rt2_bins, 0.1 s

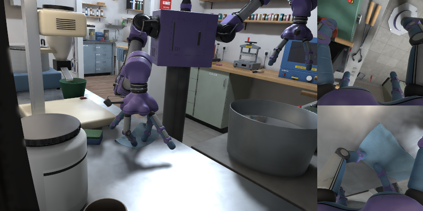R 620 -363 21, 6 5 -100, -61 80 0, 30, tips 0 -25 179, 146 0 158, 0 25 179, -144 0 159. L 444 406 299, 0 0 -100, 0 -100 0, 195, tips 0 110 179, 110 0 179, 0 -110 179, -110 0 179. Camera 1398 -534 414, -91 27 -31, 27 96 7

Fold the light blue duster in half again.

0 128 128 127 128 128 128 216 128 128 128 128 128 128 128 128 128 128 128 128 128 128 128 128 128 128 0 128 128 128 128 128 128 128 128 128 128 128 128
